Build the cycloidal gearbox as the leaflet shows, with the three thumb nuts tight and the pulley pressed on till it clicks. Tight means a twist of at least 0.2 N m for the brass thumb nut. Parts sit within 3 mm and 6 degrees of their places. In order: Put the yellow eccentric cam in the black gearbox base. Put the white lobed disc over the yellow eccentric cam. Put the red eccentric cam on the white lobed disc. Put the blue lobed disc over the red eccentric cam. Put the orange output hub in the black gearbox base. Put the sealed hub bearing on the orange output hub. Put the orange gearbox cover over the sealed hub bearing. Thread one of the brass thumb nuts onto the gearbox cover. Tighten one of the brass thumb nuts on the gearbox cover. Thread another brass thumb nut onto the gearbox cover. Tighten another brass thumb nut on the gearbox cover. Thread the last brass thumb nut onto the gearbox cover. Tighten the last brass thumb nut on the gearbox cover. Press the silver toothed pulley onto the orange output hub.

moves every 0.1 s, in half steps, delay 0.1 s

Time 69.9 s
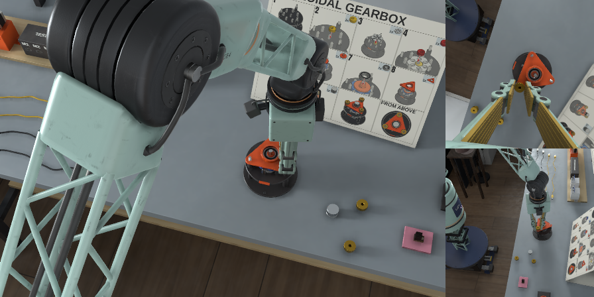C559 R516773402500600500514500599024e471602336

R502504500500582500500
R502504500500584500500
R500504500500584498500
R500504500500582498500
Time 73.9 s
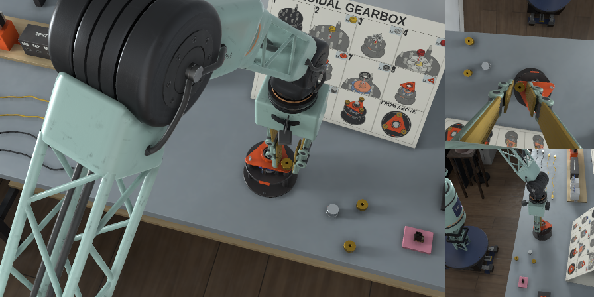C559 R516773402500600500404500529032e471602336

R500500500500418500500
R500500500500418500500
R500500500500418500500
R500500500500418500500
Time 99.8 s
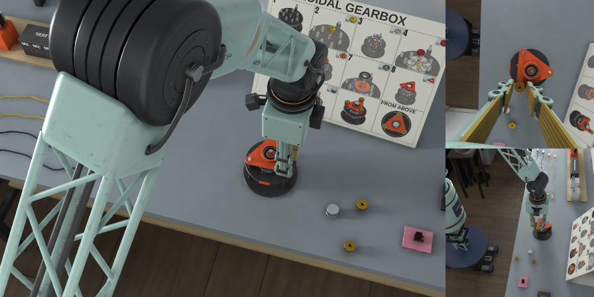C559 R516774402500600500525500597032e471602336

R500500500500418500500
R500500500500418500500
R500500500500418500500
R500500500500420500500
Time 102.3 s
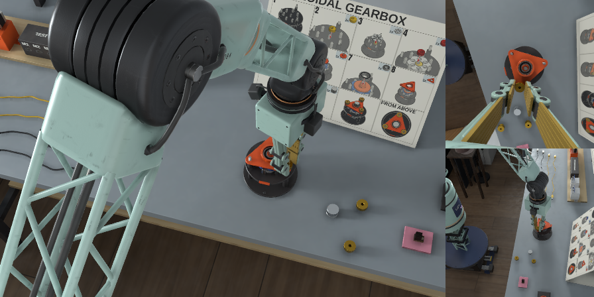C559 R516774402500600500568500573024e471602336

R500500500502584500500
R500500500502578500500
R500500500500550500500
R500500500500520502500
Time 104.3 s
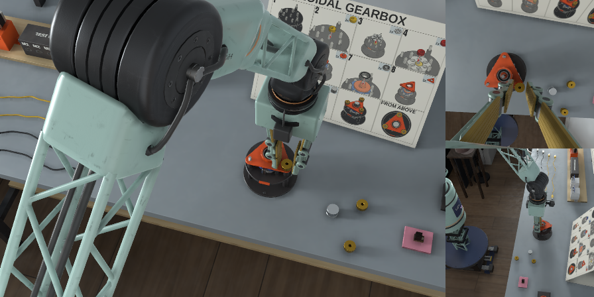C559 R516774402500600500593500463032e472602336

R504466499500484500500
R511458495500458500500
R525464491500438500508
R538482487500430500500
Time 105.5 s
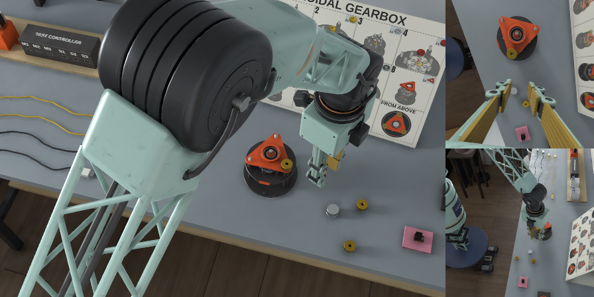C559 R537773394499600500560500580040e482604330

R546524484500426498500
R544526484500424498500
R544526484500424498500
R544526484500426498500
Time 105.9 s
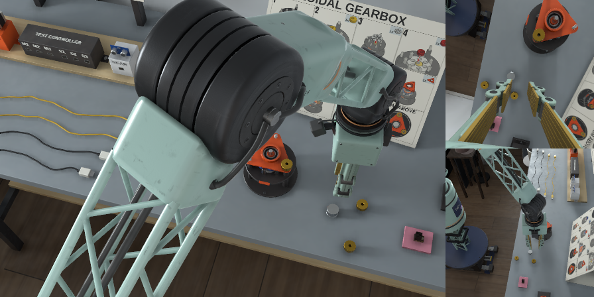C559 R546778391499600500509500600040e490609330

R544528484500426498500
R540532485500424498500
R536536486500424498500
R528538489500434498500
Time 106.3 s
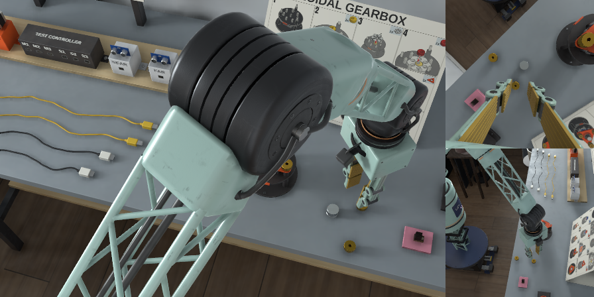C559 R555784388499600500455500589040e497614330

R517532494502450498500
R504520499502472498500
R500508500501490496500
R500500500
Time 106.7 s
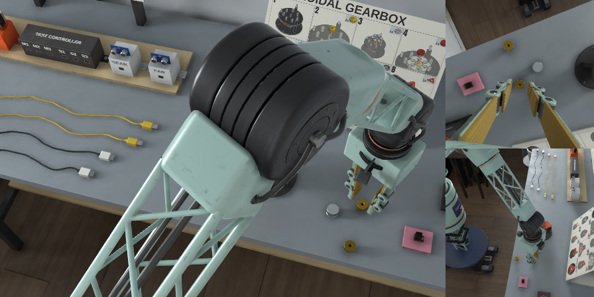C559 R558790387499600500429499571040e501619331

hold
R500500500500498500500
R498508500500482500500
R498516500500462500500
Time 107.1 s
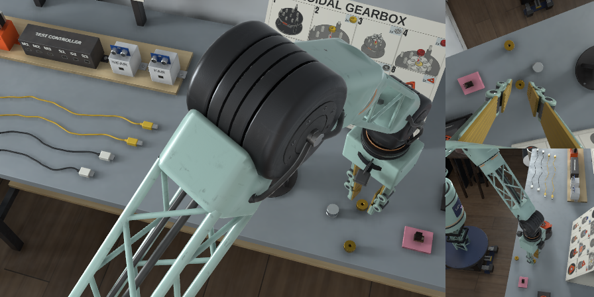C559 R558790387500600500428500569040e500619331

R500524500500466500500
R500524502500484500500
R500518500
R500508500
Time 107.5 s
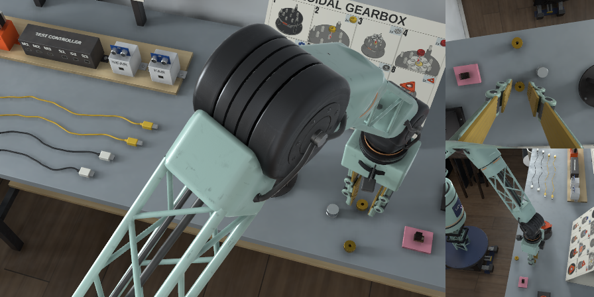C559 R558795387500600500416500554040e502621332

hold
hold
R500500500500500500472
R500500500
hold
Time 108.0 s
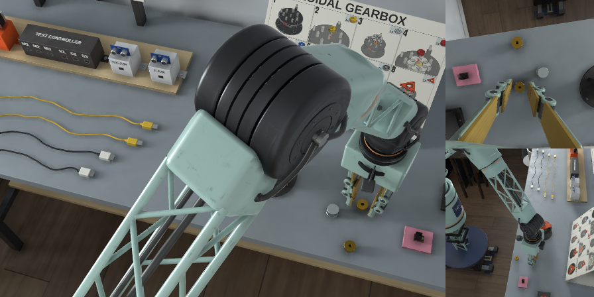C559 R558795387500600500416500555040e502622332

hold
hold
hold
hold
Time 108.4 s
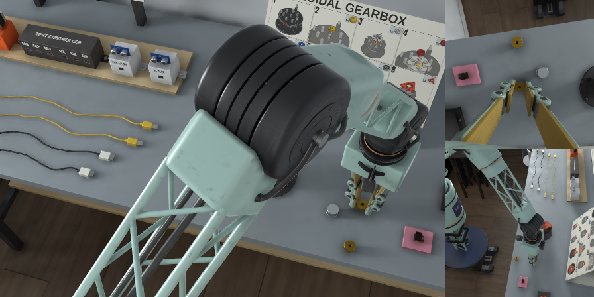C559 R558795387500600500416500555024e502622332

R500490500500494500500
R498478500500484500500
R491460505500462500500
R486448512500440500500
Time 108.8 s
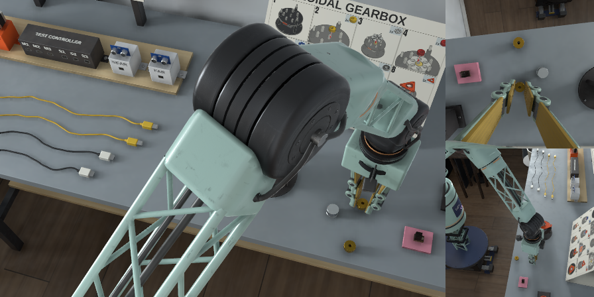C559 R558793387500600500413500550024e501620332

R477442519498428500500
R469448524498424502500
R462458529498424502500
R457462533500424502500
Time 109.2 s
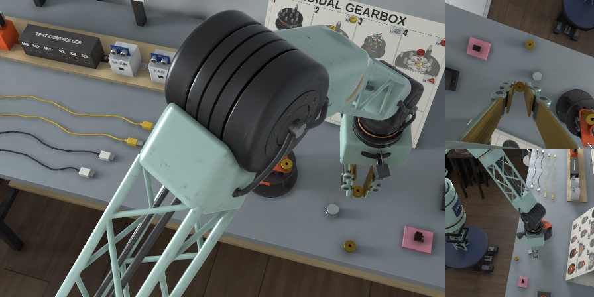C559 R553782390501600500400501503024e495613331

R455468535500424500500
R455470535500424500500
R453474536500424502500
R453478536500424502500
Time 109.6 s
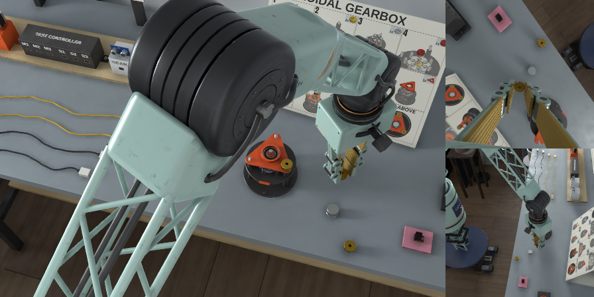C559 R544775397501600500414501449024e487609333

R451478538500424502500
R451478538500424502500
R451478538500424502500
R451478538502424502500
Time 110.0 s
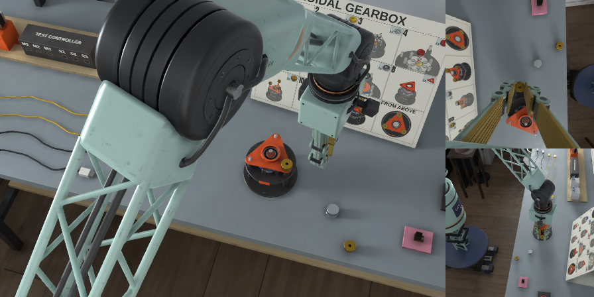C559 R534770405501600500455500411024e480607336

R451478538502424502500
R451480536500424502500
R451482538500424502500
R451486538500424502500
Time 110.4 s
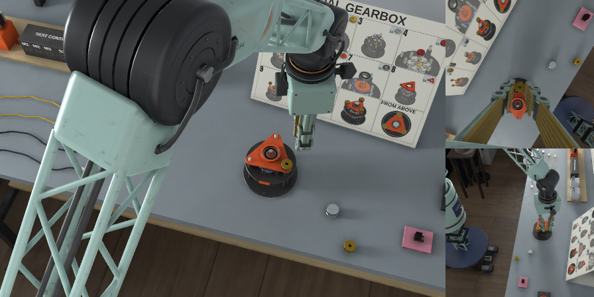C559 R523765413501600500510500401024e473605338

R451498536500424502500
R455514535502428500500
R471526524502442500500
R487528510502460502500
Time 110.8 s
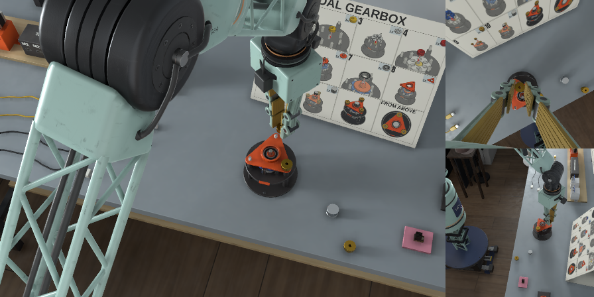C559 R513765421501600499561499421024e467605343

R496518501502478502500
R500506500
hold
R500500500500500500500
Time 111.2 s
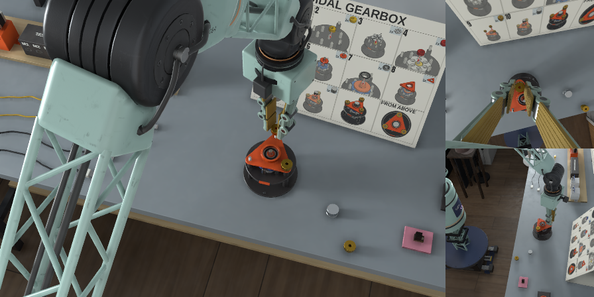C559 R511769422500600500575500434024e467607345

hold
R500502502
R502506502
R502510500
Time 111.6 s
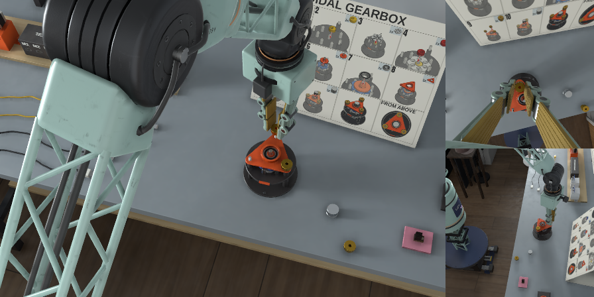C559 R511769422500600500576500434024e467607345

R500514500
R500514500
R500512500
R502508500
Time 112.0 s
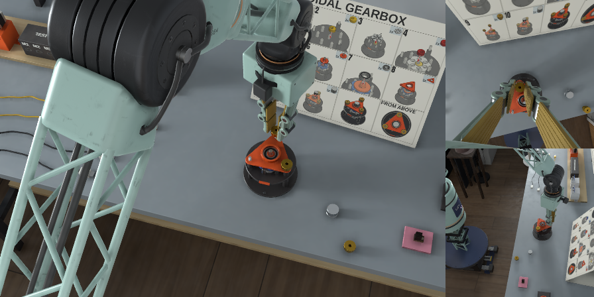C559 R511772422500600500575500434024e468609346

hold
hold
R500502502500534500500
R500502500500568500500
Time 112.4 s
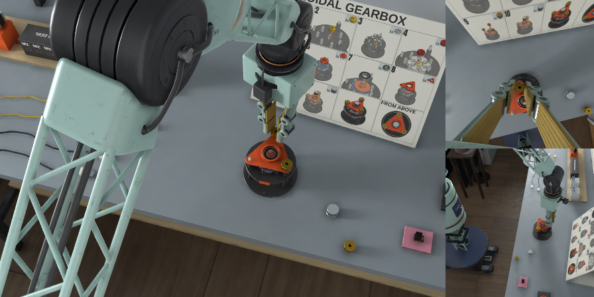C559 R511772422500600500575500434024e468609346

R500502500500582500500
R500502500500584500500
R500502500500584498500
R500502500500582498500
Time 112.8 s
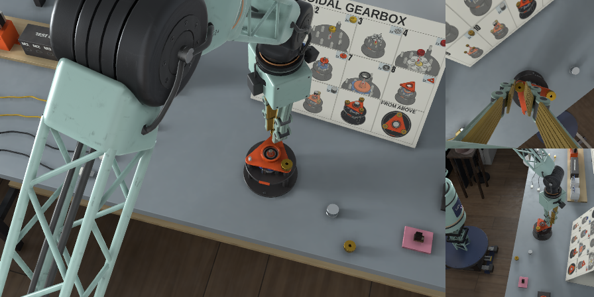C559 R511772422500600500530500405024e468609346

R500502500500582500500
R500502500500582502500
R500502500502582500500
R500502502500584500500
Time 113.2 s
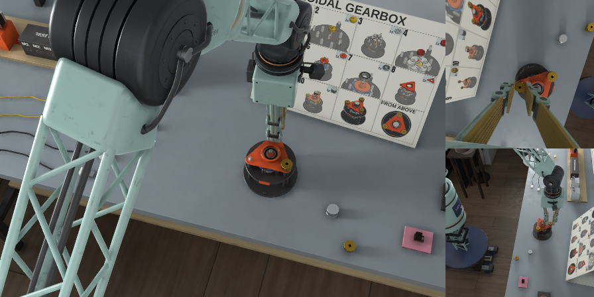C559 R511773422500600500470500404024e468609346

R500502502500582500500
R500502502502582500500
R500502500502582500500
R500502502500584500500
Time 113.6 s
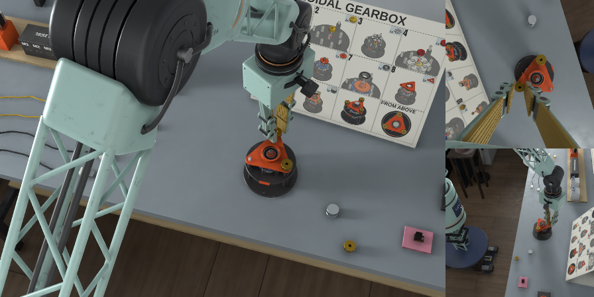C559 R511773422500600500421500439024e468609346

R500502502500584500500
R500502502500582500500
R500502502502582500500
R500502502502582500500
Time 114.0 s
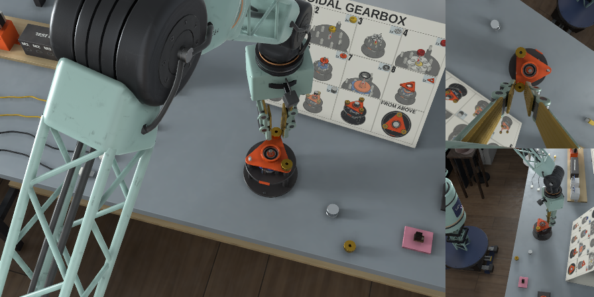C559 R511773422500600500400500496024e468609346

R500502502502582500500
R500502502500582500500
R500502502500584500500
R500502502500584500500
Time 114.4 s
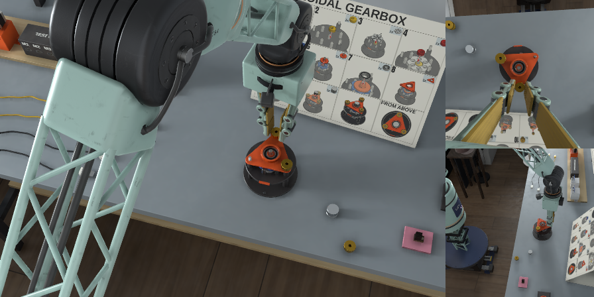C559 R511773422500600500416500554024e468609346

R500502502500582500500
R500502502500582500500
R500502500500582500500
R500502500500582500500
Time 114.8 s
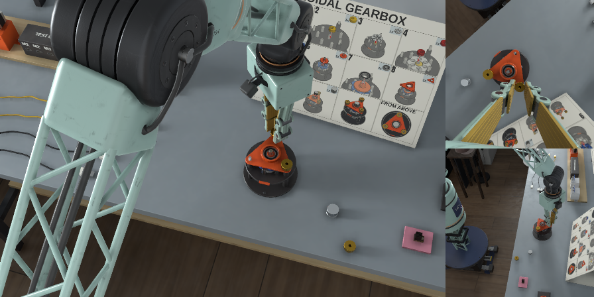C559 R511773422500600500462500592024e468609346

R500502502500584500500
R500502502500584500500
R500502500500582500500
R500502500500582500500
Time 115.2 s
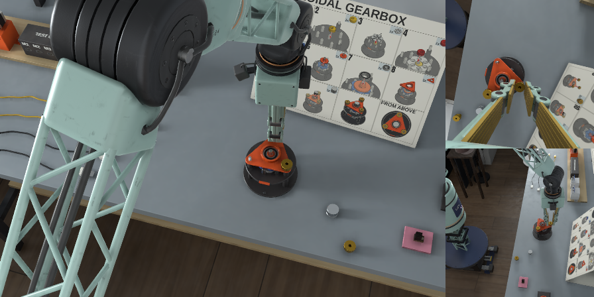C559 R511773422500600500523500597024e468609346

R500502500500582500500
R500502500500582500500
R500502500500582500500
R500502500500584500500
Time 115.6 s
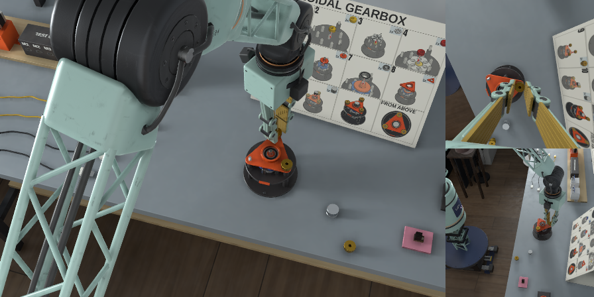C559 R511773422500600500574500567024e468609346

R500502500500584500500
R500502500500582500500
R500502500500582500500
R500502500500572500500
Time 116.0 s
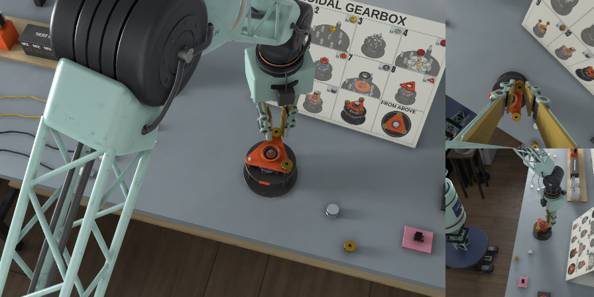C559 R511773422500600500599500512024e468609346

R500502500500554500500
R500502500500534500510
R500502500500514500508
hold
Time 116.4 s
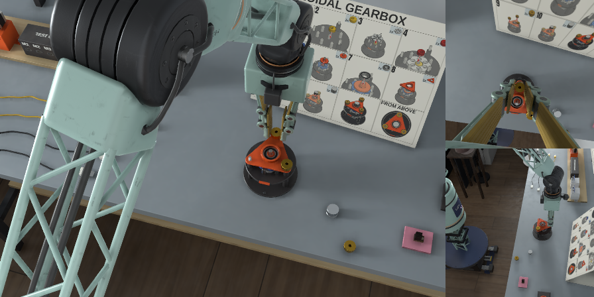C559 R511773422500600500596500471024e468609346

hold
R500500500500482500500
R500500500500450500500
R500500502500426500500
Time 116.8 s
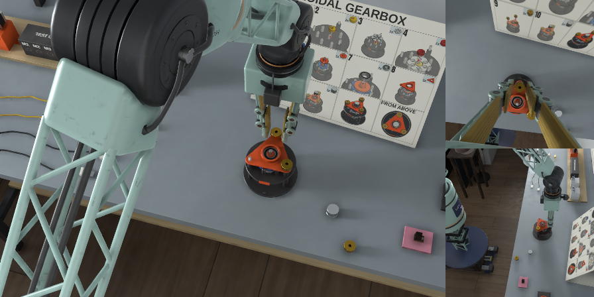C559 R511773422500600500596500474032e468609346

R500500502500416500500
R500500500500416500500
R500500500500418500500
R500500500500418500500
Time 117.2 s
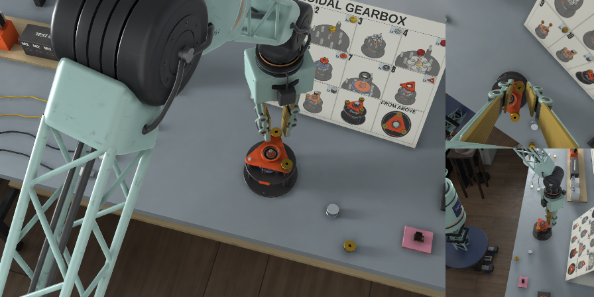C559 R511773422500600500595500531032e468609346

R500500500500418500500
R500500500500418500500
R500500500500418500500
R500500500500418500500
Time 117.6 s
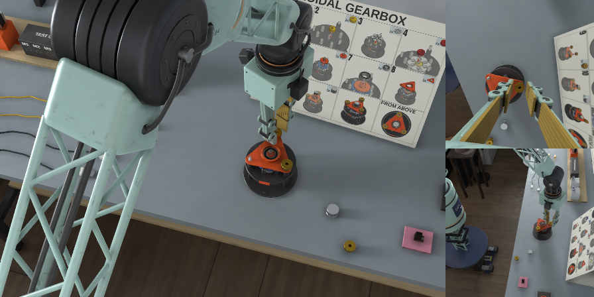C559 R511773422500600500560500580032e468609346

R500500500500418500500
R500500500500418500500
R500500500500416500500
R500500500500416500500
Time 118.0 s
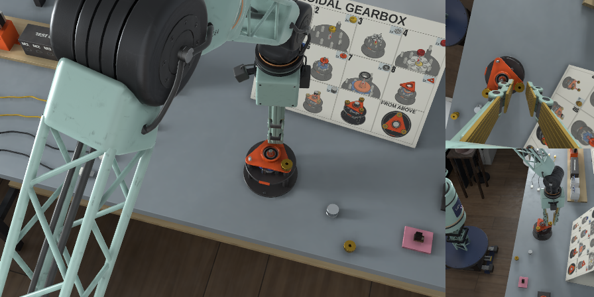C559 R511773422500600500504500600032e468609346

R500500500500418500500
R500500500500418500500
R500500500500418500500
R500500500500418500500
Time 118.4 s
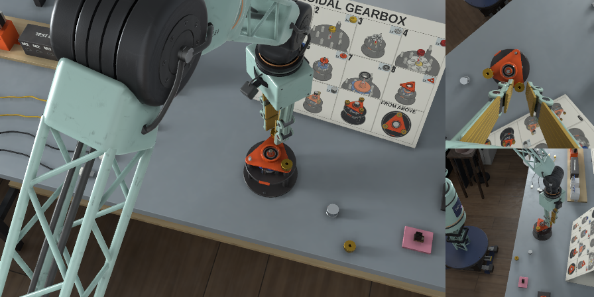C559 R511773422500600500445500584032e468609346

R500500500500418500500
R500500500500418500500
R500498500500418500500
R500498500500418500500
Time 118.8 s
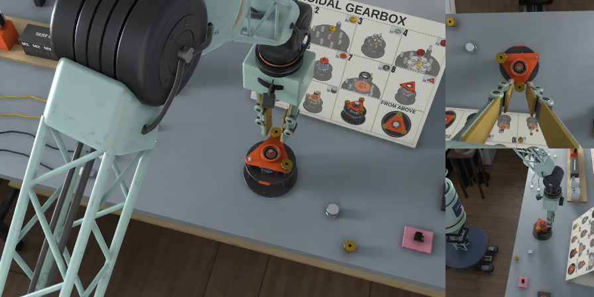C559 R511773422500600500407500537032e468609346

R500500500500418500500
R500500500500418500500
R500500500500418500500
R500500500500418500500
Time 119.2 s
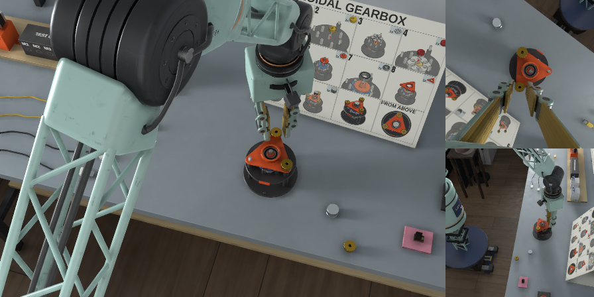C559 R511773422500600500403500477032e468609346

R500500500500418500500
R500500500500418500500
R500500500500418500500
R500500500500418500500
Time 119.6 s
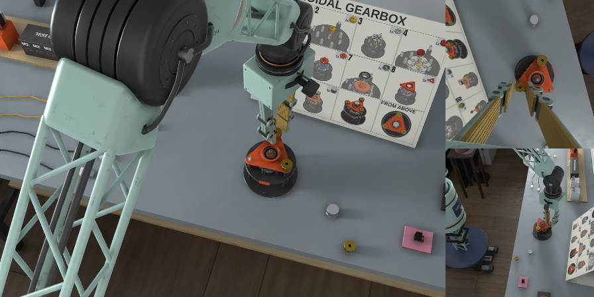C559 R511773422500600500433500425032e468609346

R500500500500418500500
R500500500500418500500
R500500500500416500500
R500500500500416500500
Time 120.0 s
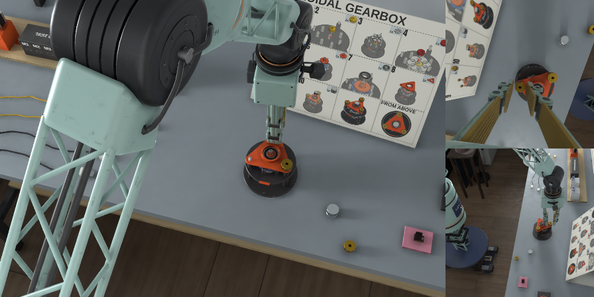C559 R511773422500600500488500401032e468609346

R500500500500418500500
R500500500500418500500
R500500500500422500500
R500500500500436500500
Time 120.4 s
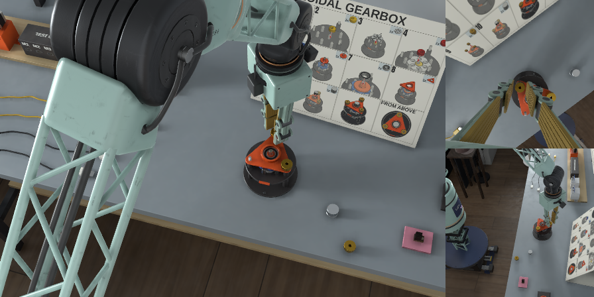C559 R511773422500600500548500412032e468609346

R500500500500456500480
R500500500500476500500
hold
hold
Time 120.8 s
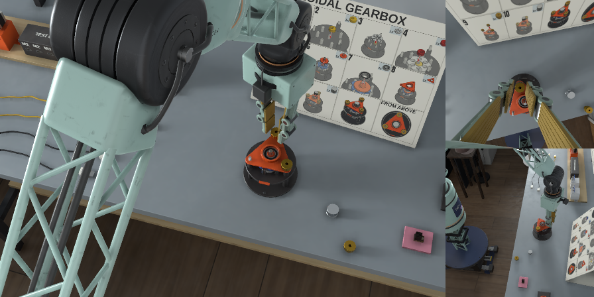C559 R511773422500600500575500434026e468609346

R500500500
hold
hold
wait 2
R500500500500534500500
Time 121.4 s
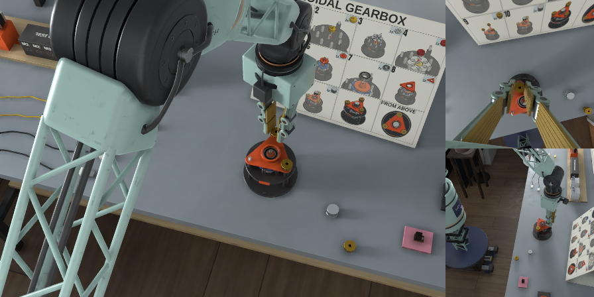C559 R511773422500600500576500435024e468609346

R500500500500568500500
R500500500502582500500
R500500500502582500500
R500500500500582500500
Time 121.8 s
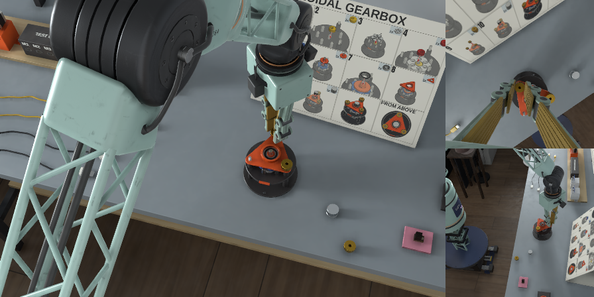C559 R511773422500600500538500407024e468609346

R500500500500582500500
R500500500500582500500
R500500500500584500500
R500500500500584500500
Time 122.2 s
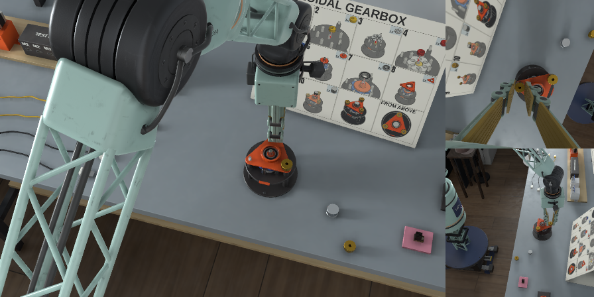C559 R511773422500600500478500402024e468609346

R500500502500582500500
R500500502500582500500
R500500500502582500500
R500500500502582500500
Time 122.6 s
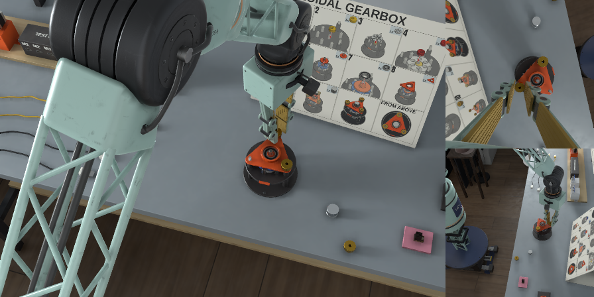C559 R511773422500600500426500433024e468609346

R500500502500582500500
R500500502500584500500
R500500502500582500500
R500500500502582500500
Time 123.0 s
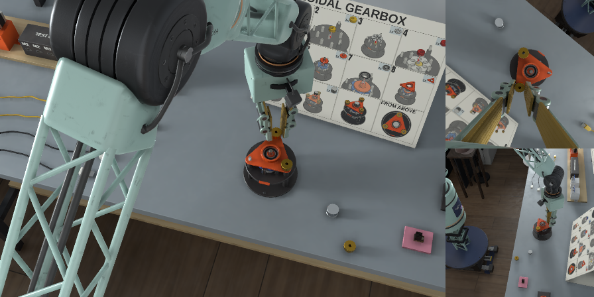C559 R511773422500600500401500488024e468609346

R500500502502582500500
R500500502502582500500
R500500502500582500500
R500500502500584500500
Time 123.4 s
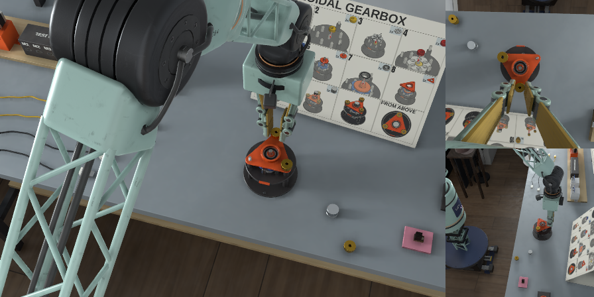C559 R511773422500600500412500547024e468609346

R500500500500584500500
R502500500500582500500
R500500500500582500500
R500500500500582500500
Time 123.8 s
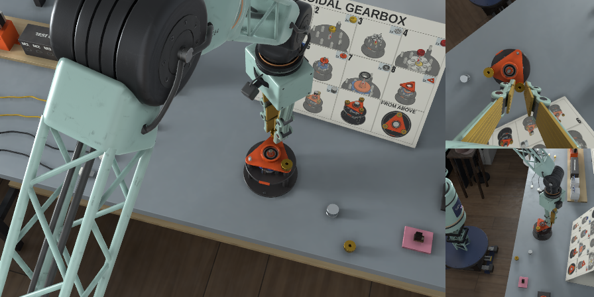C559 R511773422500600500455500589024e468609346

R500500500500582500500
R500500500500582500500
R500500500500584500500
R500500500500582500500
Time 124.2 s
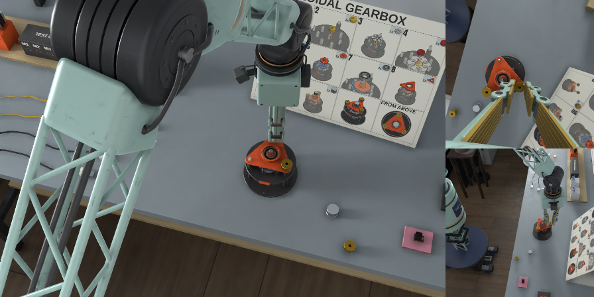C559 R511773422500600500514500599024e468609346

R500500500500582500500
R500500500500582500500
R500500500500582500500
R500500500500584500500
